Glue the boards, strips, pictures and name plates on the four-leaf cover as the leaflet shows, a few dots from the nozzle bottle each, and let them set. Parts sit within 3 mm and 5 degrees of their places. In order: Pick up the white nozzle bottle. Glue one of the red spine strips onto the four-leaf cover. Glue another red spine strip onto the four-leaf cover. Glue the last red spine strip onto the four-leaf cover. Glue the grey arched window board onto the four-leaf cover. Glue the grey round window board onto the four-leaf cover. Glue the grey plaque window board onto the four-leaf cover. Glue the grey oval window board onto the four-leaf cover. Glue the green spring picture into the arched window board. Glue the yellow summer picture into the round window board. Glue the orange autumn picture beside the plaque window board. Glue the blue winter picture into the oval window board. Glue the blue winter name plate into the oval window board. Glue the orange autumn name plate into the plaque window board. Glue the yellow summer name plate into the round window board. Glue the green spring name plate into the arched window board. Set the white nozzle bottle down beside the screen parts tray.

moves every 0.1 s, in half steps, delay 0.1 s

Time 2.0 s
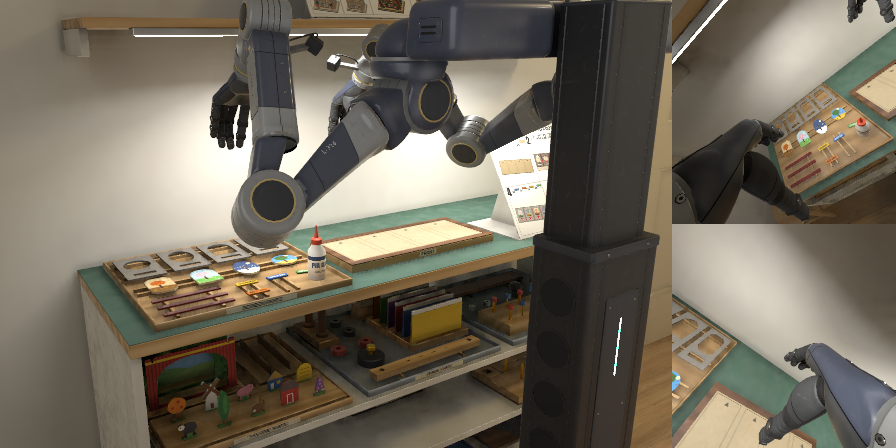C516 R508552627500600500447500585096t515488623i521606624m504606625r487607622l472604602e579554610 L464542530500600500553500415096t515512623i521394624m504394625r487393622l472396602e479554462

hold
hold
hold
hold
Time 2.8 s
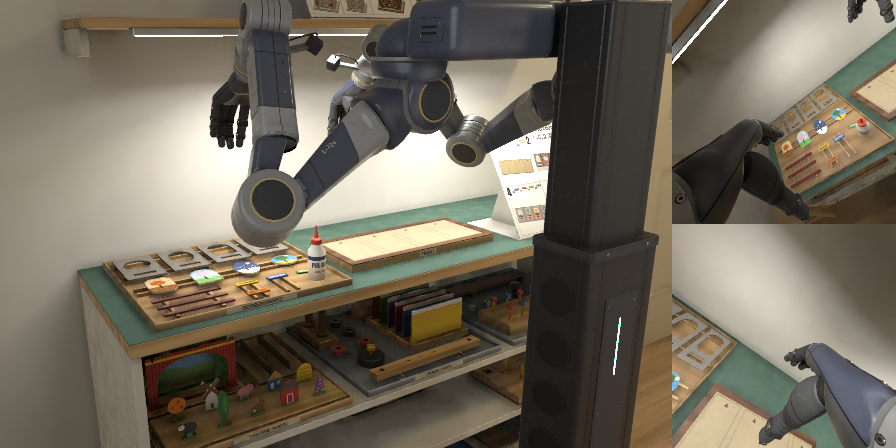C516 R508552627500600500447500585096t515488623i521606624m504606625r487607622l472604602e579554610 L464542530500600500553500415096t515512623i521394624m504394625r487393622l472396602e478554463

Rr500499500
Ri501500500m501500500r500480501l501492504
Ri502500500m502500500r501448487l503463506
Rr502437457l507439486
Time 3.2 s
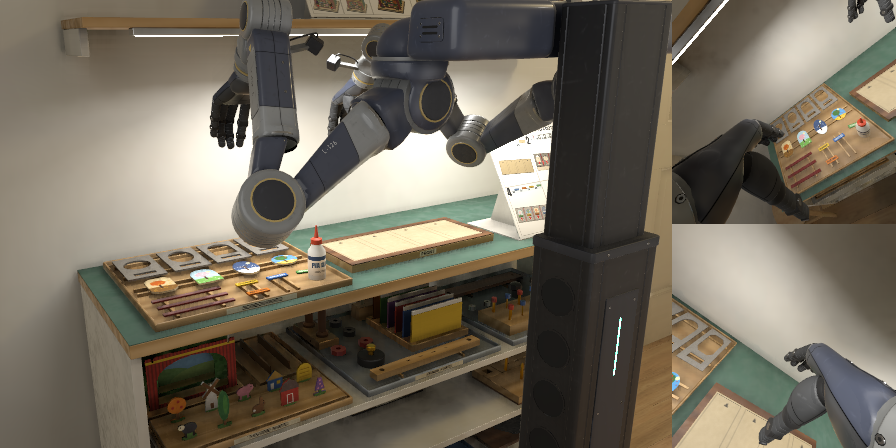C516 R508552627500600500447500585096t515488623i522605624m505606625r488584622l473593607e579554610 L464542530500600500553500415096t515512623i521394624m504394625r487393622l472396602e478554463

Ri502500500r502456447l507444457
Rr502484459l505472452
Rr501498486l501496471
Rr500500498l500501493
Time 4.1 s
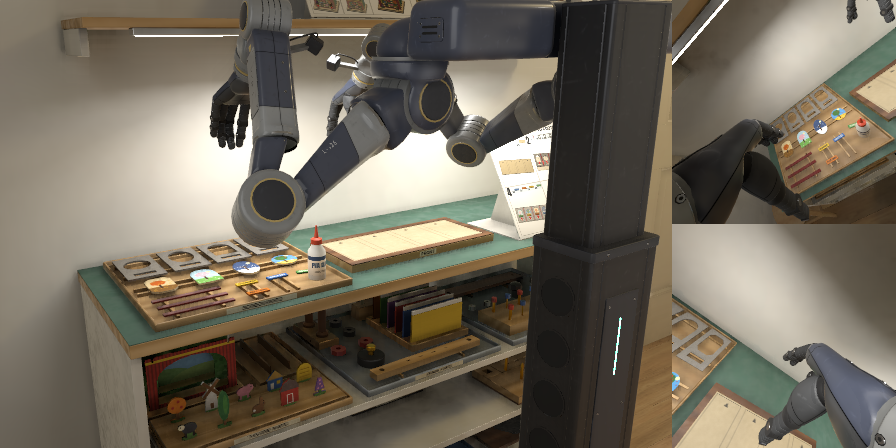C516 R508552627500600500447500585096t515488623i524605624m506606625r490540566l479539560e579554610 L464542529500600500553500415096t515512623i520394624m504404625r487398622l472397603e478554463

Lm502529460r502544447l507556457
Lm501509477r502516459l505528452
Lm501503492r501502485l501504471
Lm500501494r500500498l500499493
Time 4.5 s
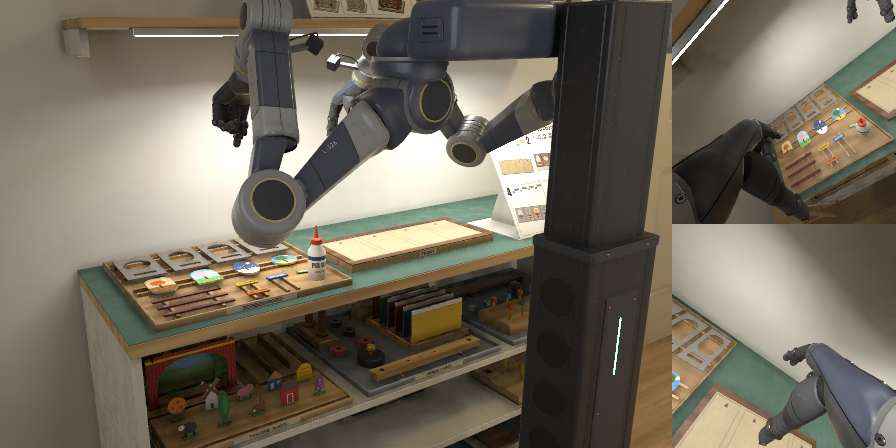C516 R508552627500600500447500585096t515488623i524605624m506606625r490540566l479539560e579554610 L464542529500600500553500415072t515512623i515395624m506456579r490460570l479462565e478554463

Lm500500496r500500498l500500498
Lr500500498l500500498
Lr500500498l500500498
Lr500500498
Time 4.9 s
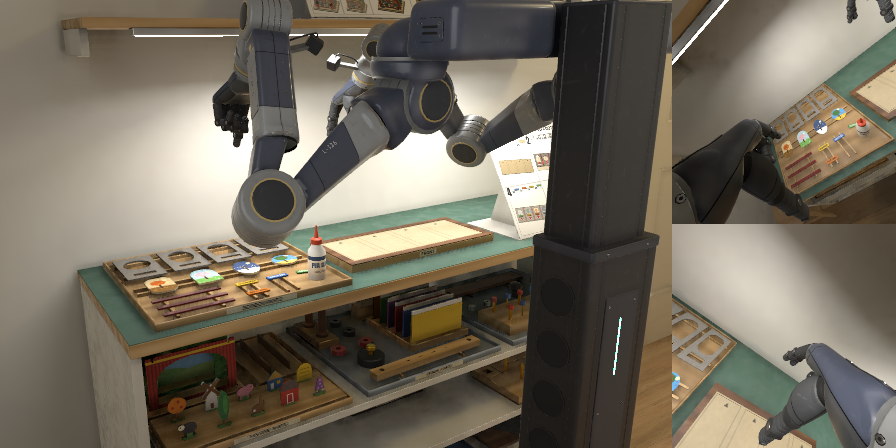C516 R508552627500600500447500585096t515488623i524605624m506606625r490540566l479539560e579554610 L464542529500600500553500415072t515512623i515395624m506457575r490460567l479461560e478554463

hold
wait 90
R501502492504496499500t500505501i500491501m500494500 L498506501t500495502i500511502
R498506484510490497500t500512501i500485501m500488500 L495514504t500488501i500517498e510506490
R497510475518486497500m500488500 L491524504t500489501i500516497e519504481
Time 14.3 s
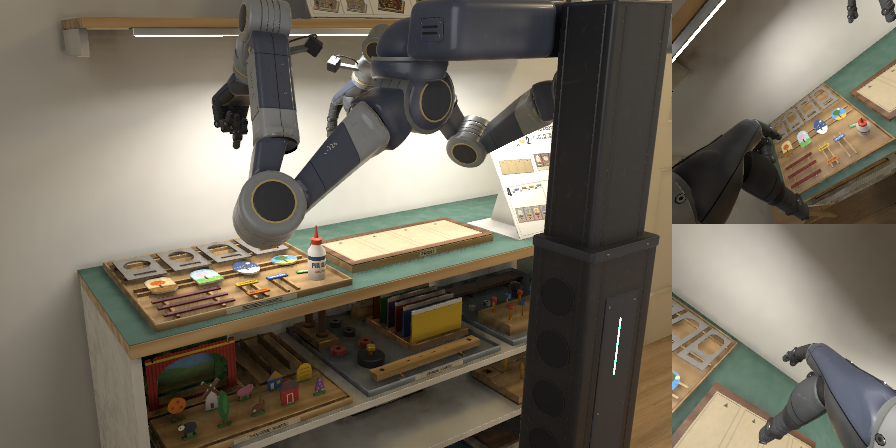C516 R508552626501600502445499584096t515490624i524600625m506603625r490540566l479539560e579554610 L463543530500600500553500415066t515510624i515401625m506457575r490460566l479461560e479554463

R496514468522482496500t500506500i500496500m500495500 L486530505t500489500i500512489e523506478
R493516463524480495500t500505500i500499500m500495500 L483532508t500491495i501512485e523508481
R493518463525480494500t500508501i500496500l500500499 L483534508t500488488i501511487
R493516463525478494500t500503500i500499500 L482536509t500488483i501510493
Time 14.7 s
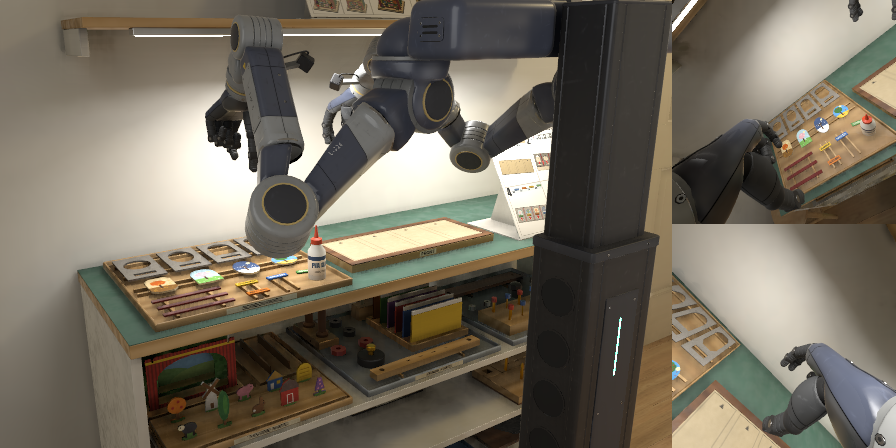C516 R506556618503598522433486573074t515502624i524591625m506592625r490540566l479539560e580557609 L459551532501600500553499415038t516492620i516423610m506457575r490460566l479461560e484556459

R494518462525478494500t500507500i500497500m500497500 L482536509t501490486i501509498
R494518462524480495500t500498500i500502500m501499500 L480536507t501489492i501505499
R494518462524480495500t500498500 L482534506t501489498i501505500
R495516464525478494500 L485534506t501491500i500502500
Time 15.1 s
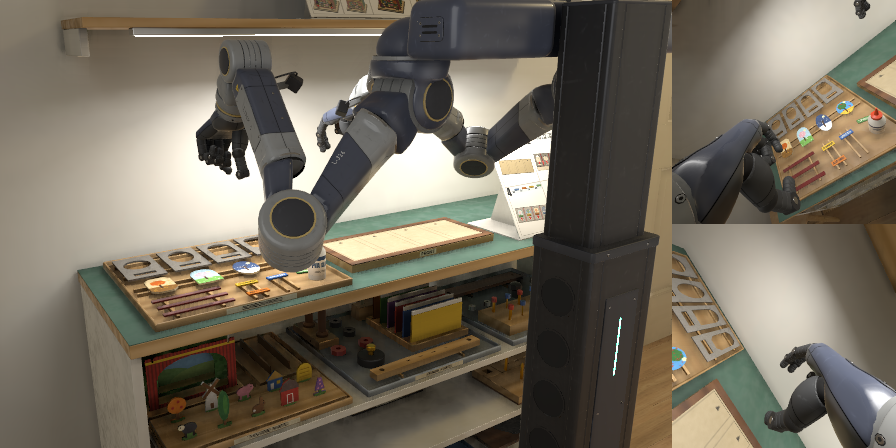C516 R504560612503592538423478559069t515505625i524589626m506590625r490540566l479539559e581560607 L455559533501600500553499415022t517481607i517430607m506457575r490460566l479461560e487561460

R495516464525478494500m500501500l500500501 L483536508t500499499i501504499m500500499r500499499l500500499
R495518464525480494500 L483536508t500503499i500502500m500500499r500499500
R495518464526478495500 L483536508t500499499m500499500
R495518464525478497500 L480534507m500500501
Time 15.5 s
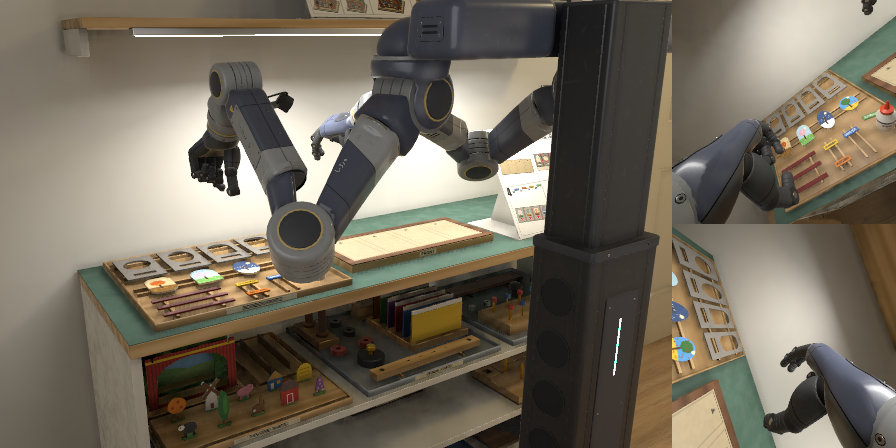C516 R502564604499581558412471538072t515503625i524591625m507591625r490540566l478539560e582562606 L450568535501600500553499415017t517477606i518434607m506456574r490460566l479461559e491566461

R495520464524478495500 L482534506e510522513
R495520464525480494500 L483536508t500498500i500504499m500501500
R497520465525480494500e500496503 L482536509t501493498i502509496m500500497r500500497l500499498
R495518464525478494500 L482534509t500498500i500502499m500500499r500501500l500499500
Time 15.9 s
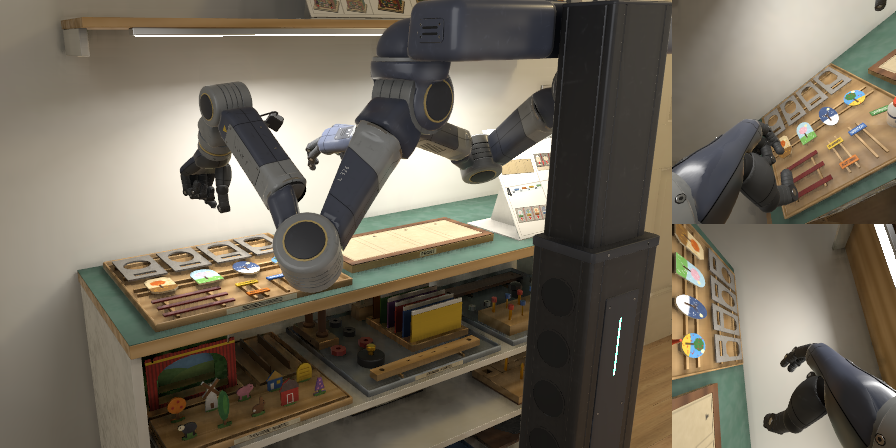C516 R500568596492569572406470517073t515503625i524591625m507591625r490540566l478539560e583563606 L445576537501600500553499415010t517472606i518437607m506457574r490459566l479461559e493570464

R497518465525478494500 L483534508t500500501i499497501m500500501l500500501
R497520465524478495500 L482536506m500500502r500500502
R495520466524480495500 L480534507
R495520466525480494500 L482534509
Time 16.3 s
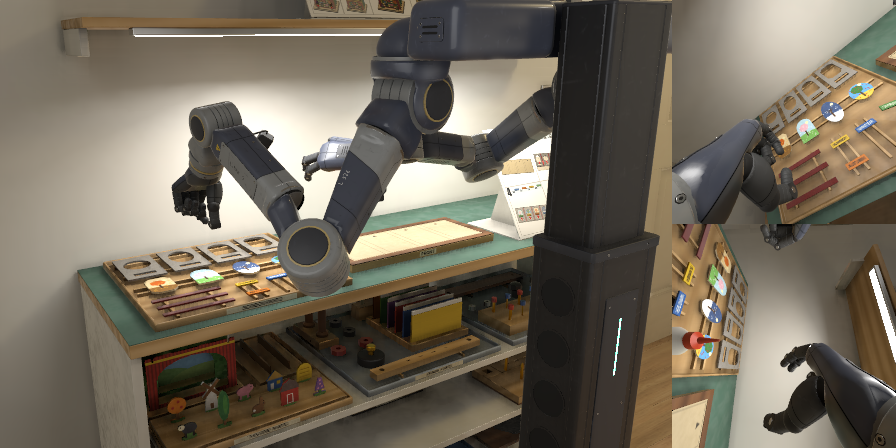C516 R498571590483557581404472499073t515503625i524591625m507591625r490540566l478539560e583563607 L441583539500600500553500415011t517472606i517435607m506457574r490460566l478461560e494572465

R497520465525478494500 L482536509
R497520465525478494500 L482536506
R496518468524478495500 L483534508e505514514
R496518468524478495500 L483534508
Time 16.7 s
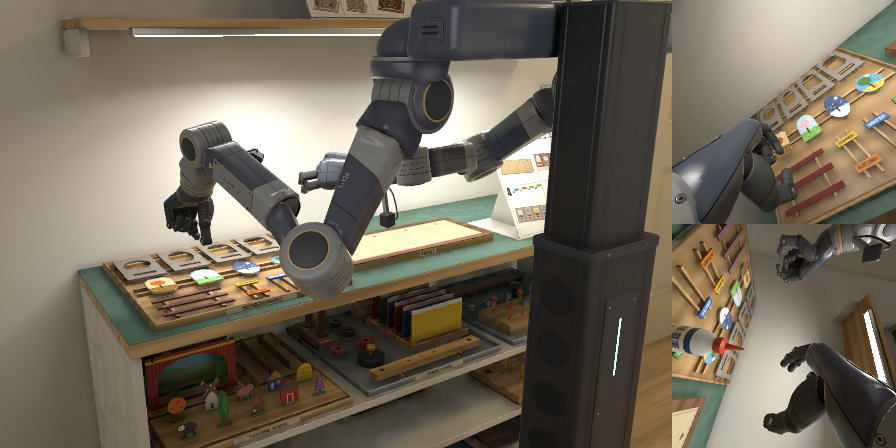C516 R496576582470539587405481476073t515503625i524591625m507591625r490540566l478539560e582562607 L436593541501600500553500415012t517472607i517434608m506457574r490460566l478461560e495575468

R498518467525478494500 L480534507
R497518465525480494500e486486501 L482536506
R495518466525480494500 L483536508
R496516471524480495500 L483532508
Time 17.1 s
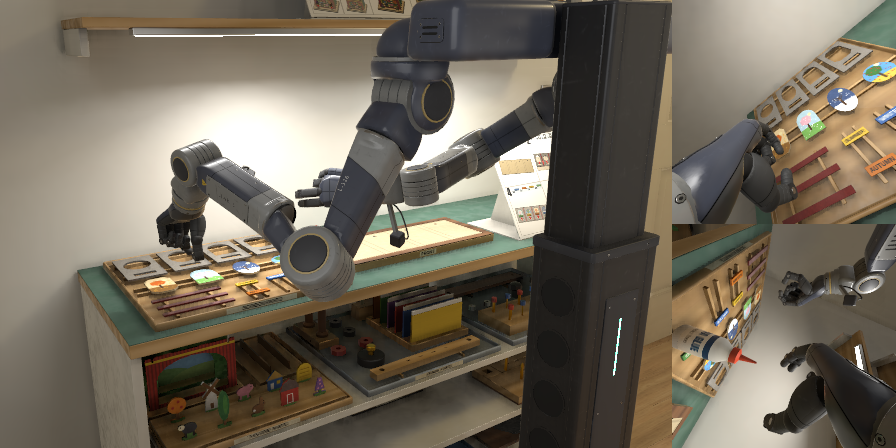C516 R494579575457524587410492458073t515503625i524591625m507591625r490540566l478539560e580559607 L431601543501600500553500415012t517472607i517434608m506457574r490460566l478461560e495576470

R499514476519482496500 L486526505
R499512481513486498500 L491520504
R499508486512492499500 L494514502
R501504492506496498500
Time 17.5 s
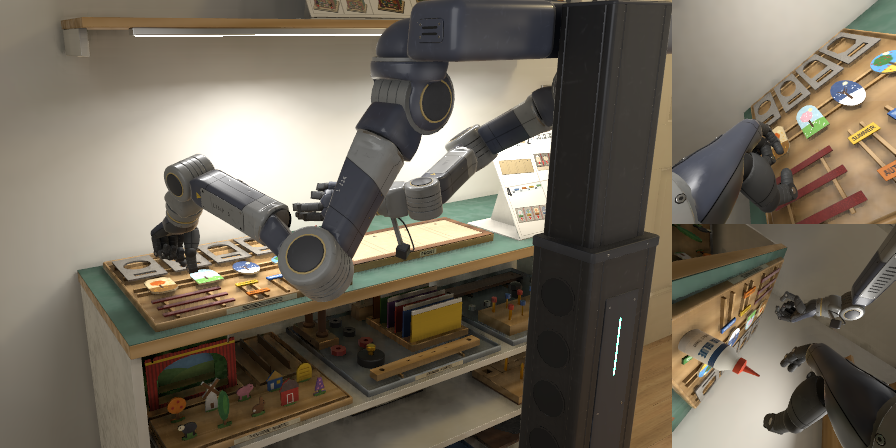C516 R492582570449514585414500448073t515503625i524591625m507591625r490540566l478539560e578558607 L428606544500600500553500415012t517472607i517434608m506457574r490460566l478461560e495577471

L500500500
hold
hold
hold
hold
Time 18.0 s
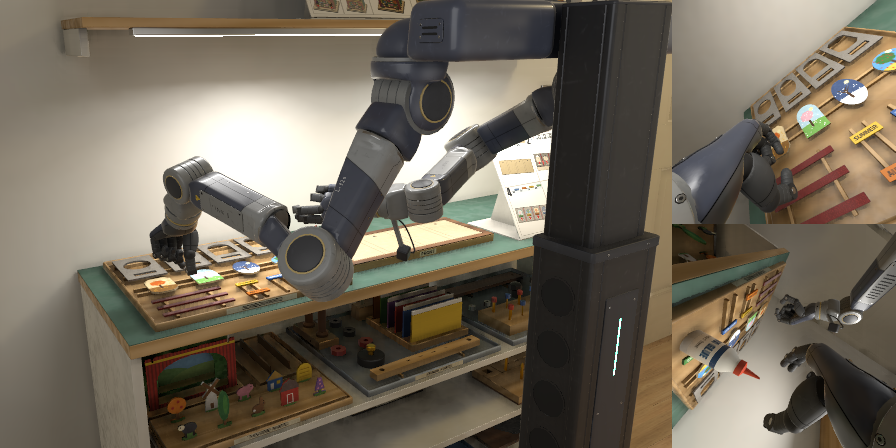C516 R492582570448514584415500448073t515503625i524591625m507591625r490540566l478539560e578558607 L428606544500600500553500415012t517472607i517434608m506457574r490460566l478461560e495577471

R504498499 L503496498
R504496499 L506496498
hold
R504498499
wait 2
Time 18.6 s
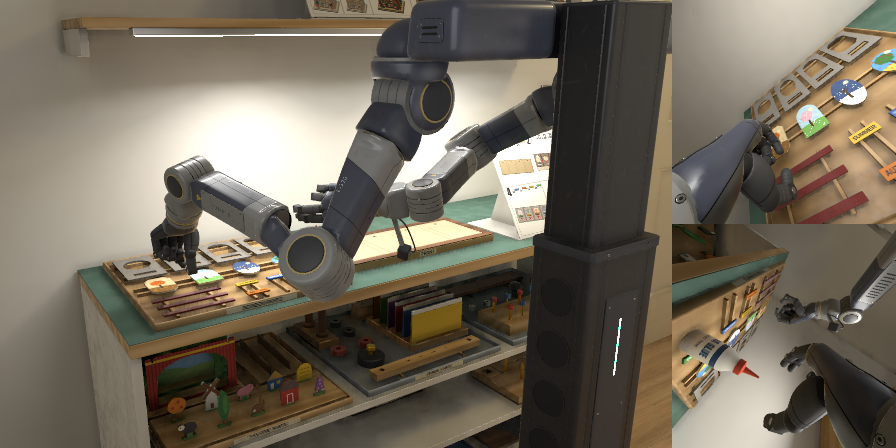C516 R493582570448514584415500448073t515503625i524591625m507591625r490540566l478539560e578558607 L428606544500600500553500415012t517472607i517434608m506457574r490460566l478461560e495577471

R502512499
R502526499
R502538499
R500548497501500502500e500512487
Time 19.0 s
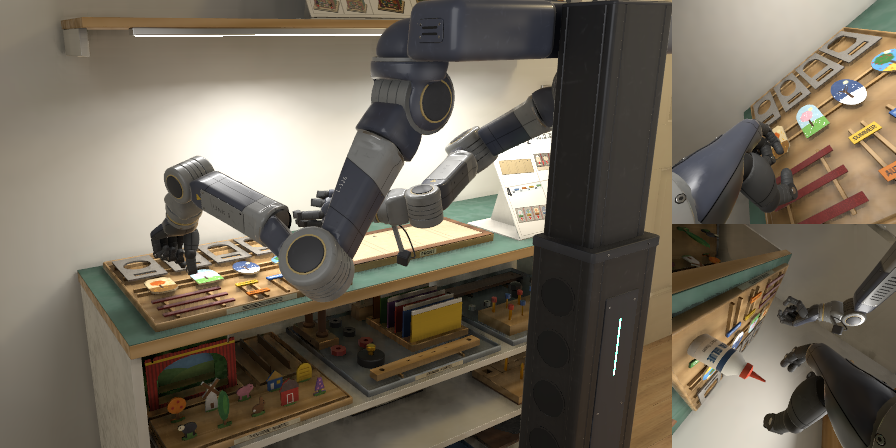C516 R493587570449514585415500448073t515503625i524591625m507591625r490540566l478539560e579560606 L428606544500600500553500415012t517472607i517434608m506457574r490460566l478461560e495577471

R499558498
R500562500 L502498499
R500560500
R500558500
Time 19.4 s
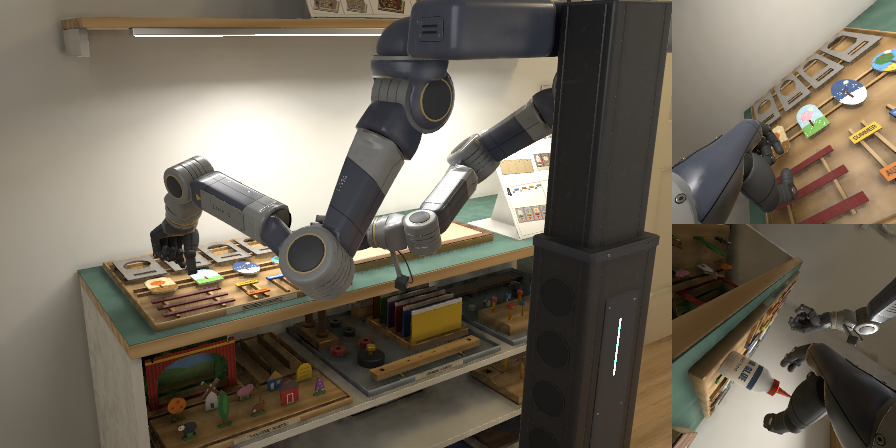C516 R492600570449514585415500448073t515503625i524591625m507591625r490540566l478539560e580564602 L428606544500600500553500415012t517472607i517434608m506457574r490460566l478461560e495576471

R501554502e499514486
R502546503
R502534503
R502524503
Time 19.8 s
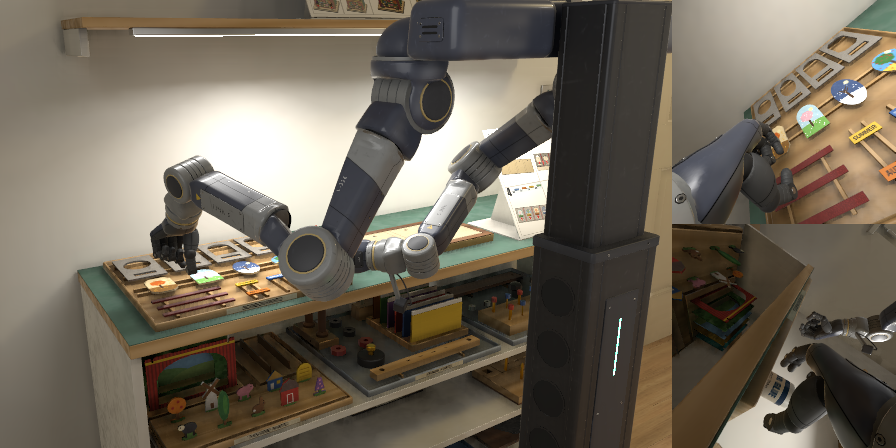C516 R492611570448513585415500448073t515503625i524591625m507591625r490540566l478539560e580568599 L428606544500600500553500415012t517472607i517434608m506457574r490460566l478461560e495577471

R501512502
R503504500
hold
hold
Rt500504500i500496500m500496500
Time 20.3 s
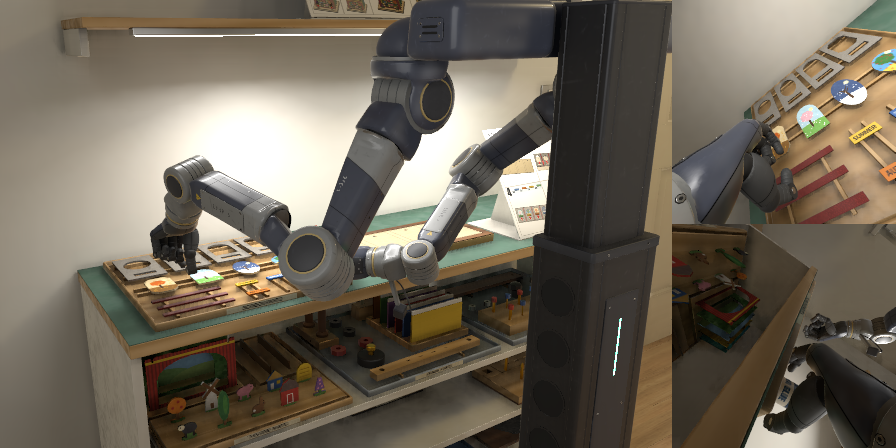C516 R492613571448514585415500448073t515503625i524591625m507591625r490540566l478539560e580568598 L428606544500600500553500415012t517472607i517434608m506457574r490460566l478461560e495576471

R504498499i500495500m500495500
Rt500504500m500495500
Rt500504500i500495500m500495500
Rt500504500i500495500m500495500
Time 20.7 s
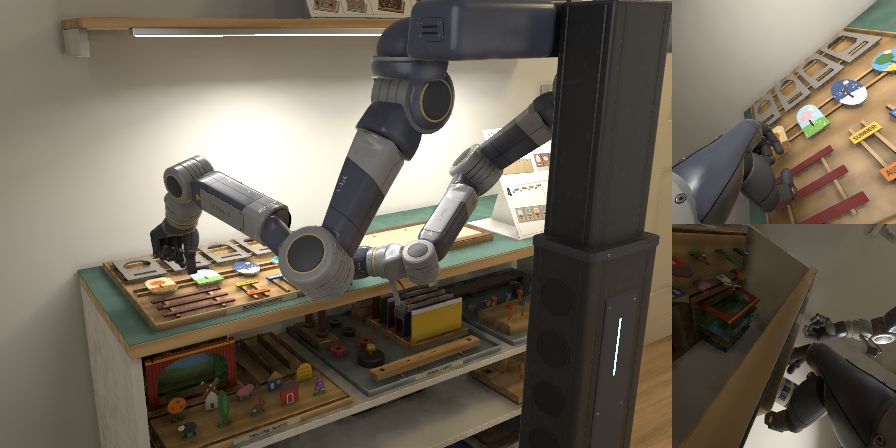C516 R492612571448514585415500448063t515507625i524585625m506585625r490540566l478539560e580568598 L428606544500600500553500415012t517472607i517434608m506457574r490460566l478461560e495577471

Rt500504500i500495500m500495500
Rt500504500i500495500m500495500
Rt500504500i500495500m500495500
Rt500504500i500495500m500495500
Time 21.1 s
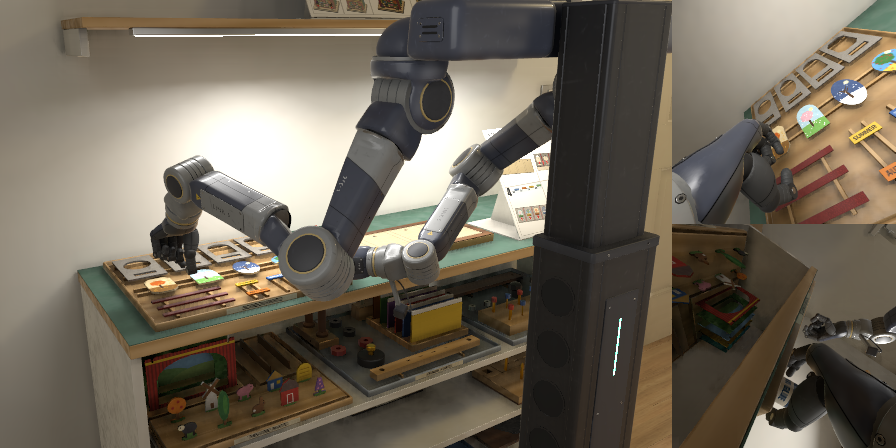C516 R492612571448514585415500448052t515512625i524579625m506579625r490540566l478539560e580568598 L428606544500600500553500415012t517472607i517434608m506457574r490460566l478461560e495577471

Rt500504500i500495500m500495500
Rt500504500i500495500m500495500
Rt500504500i500495500m500495500
Rt500504500i500495500m500495500
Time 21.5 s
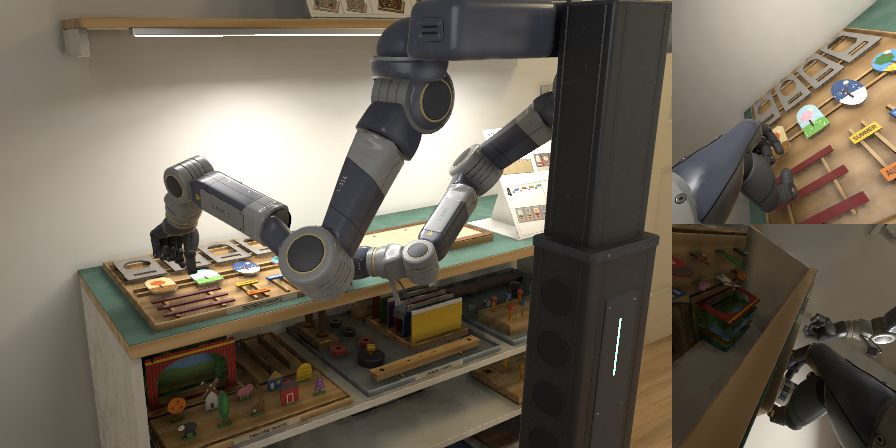C516 R492612571448514585415500448041t515517625i524573625m506573625r490540566l478539560e580568598 L428606544500600500553500415012t517472607i517434608m506457574r490460566l478461560e495577471

Rt500505500i500495500m500495500
Rt500505500i500494500m500495500
Rt499500500i500497500m500495500
Rt500504499m500498499l501500499
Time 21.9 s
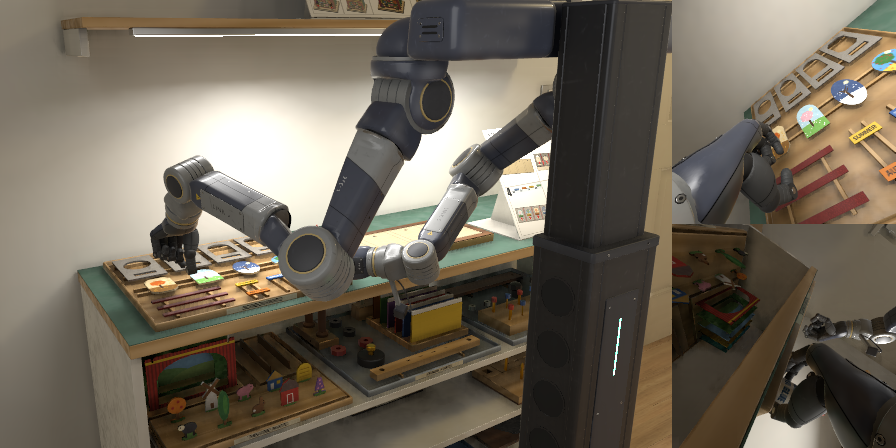C516 R492612571448514585415500448035t515519625i524569626m506569626r490540566l478539560e580568598 L428606544500600500553500415012t517472607i517434608m506457574r490460566l478461560e495577471

Rt500510498i499497498m500498498r500500497l501500497
Rt501512498i499497499
Ri499495499m500496499r500500497
Rm500495499r500500497l501501497
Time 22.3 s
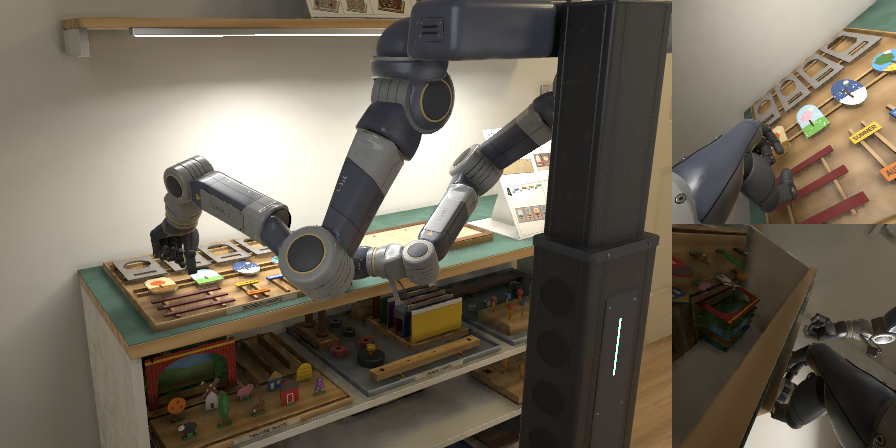C516 R492612571448514585415500448034t515520624i524569625m507569625r490540563l479539557e580568598 L428606544500600500553500415012t517472607i517434608m506457574r490460566l478461560e495577471

L502506499501502502500
Rr500500497 L502514499
Rr500500497l500500498 L502524499
L500532500
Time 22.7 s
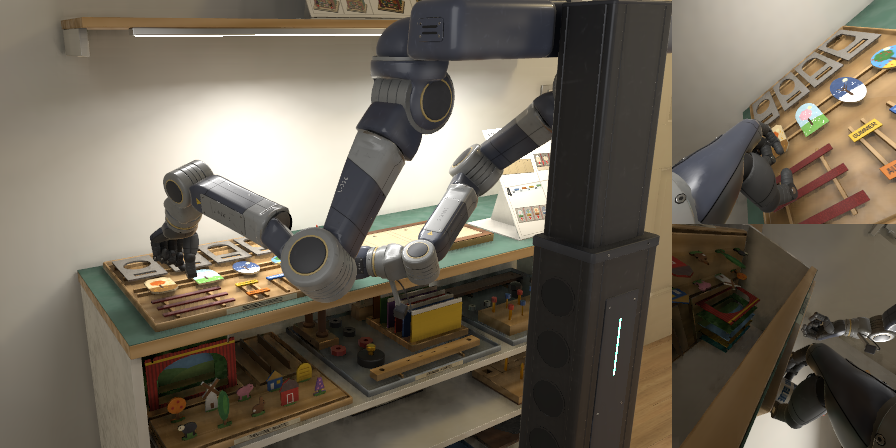C516 R492612571448514585415500448033t515520624i523569626m507569625r490540560l479540554e580568598 L428609544500600500552500415012t517472607i517434608m506457574r490460566l478461560e496578471

Rr500501497l500500498 L497534500e508512511
L497530500
L500522500
Rr499501499l500501499 L502514499
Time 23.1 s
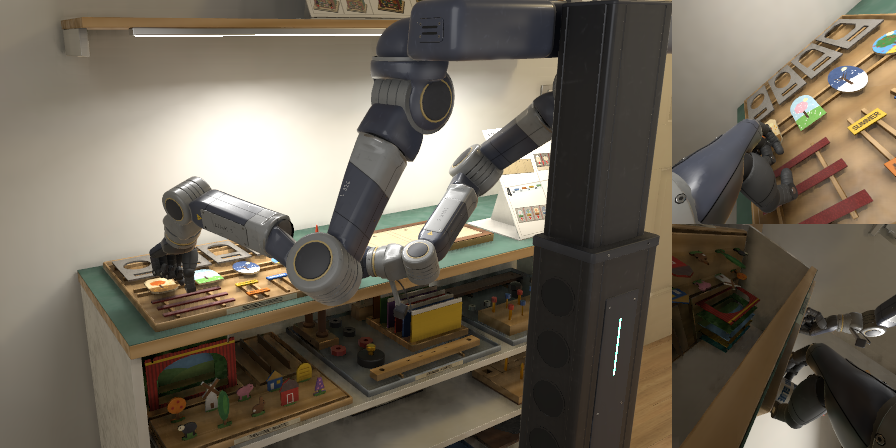C516 R492612571448514585415500448033t515520624i523569626m507569625r490541557l479540552e580568598 L427616544500600500552500414012t517472607i517434608m506457574r490460566l478461560e498580473

hold
hold
Rr500501499l500501499
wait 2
L506500501
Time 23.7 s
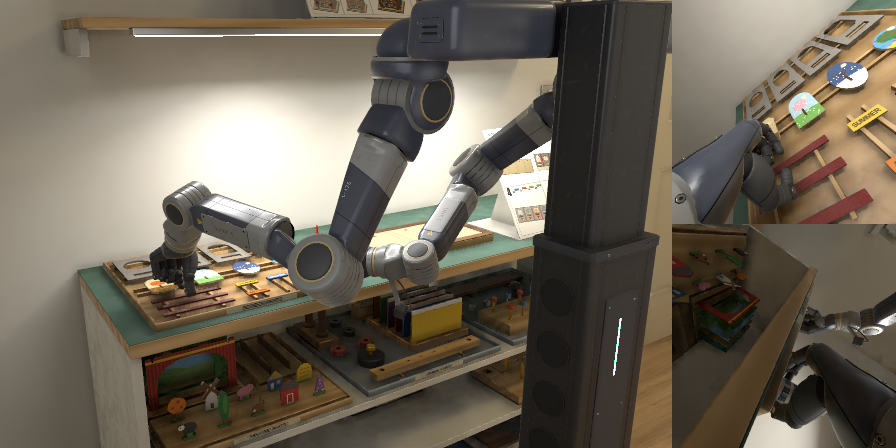C516 R492612571448514585415500448033t515520624i523569626m507569625r490542556l478541551e580568598 L427617543500600500552500415012t517472607i517434608m506457574r490460566l478461560e498580473

hold
L506500501
L503500500
L503502500
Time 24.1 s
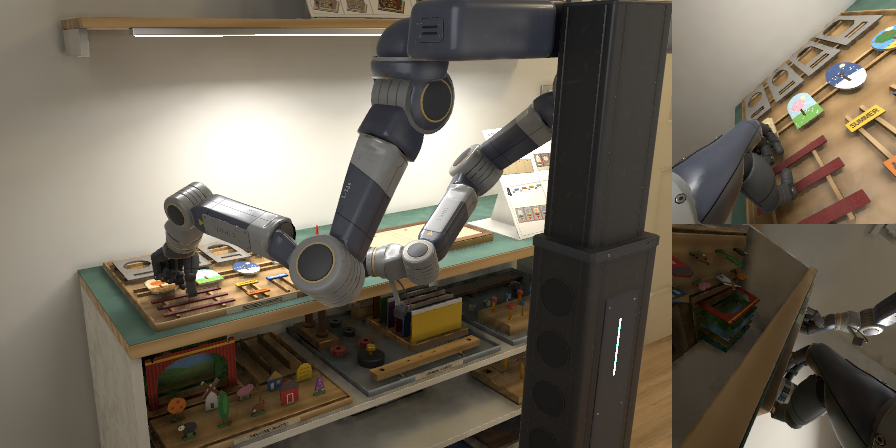C516 R492612571448514585415500448033t515520624i523569626m507569625r490542556l478541551e580568598 L427618544500600500552500415012t517472607i517434608m506457574r490460566l478461560e499580473

hold
hold
L502500499
hold
L503500500
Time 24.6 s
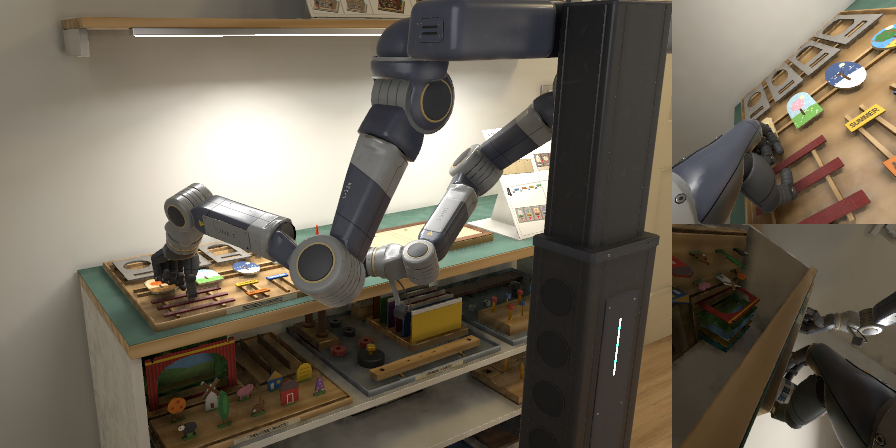C516 R492612571448514585415500448033t515520624i523569626m507569625r490542556l478541551e580568598 L427618544500600500552500415012t517472607i517434608m506457574r490460566l478461560e499580473

L503500500
hold
L502500499
hold
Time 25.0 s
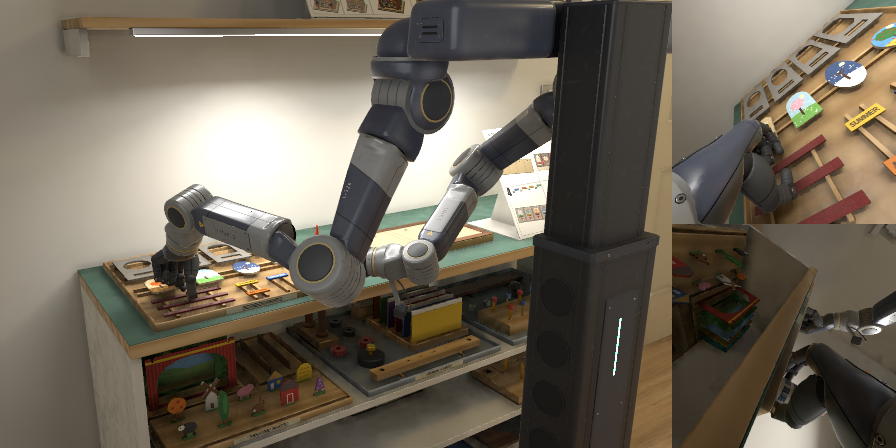C516 R492612571448514585415500448033t515520624i523569626m507569625r490542556l478541551e580568598 L427619544500600500552500415012t517472607i517434608m506457574r490460566l478461560e499580473

L503500498
L503500498
L503500500
L503500500
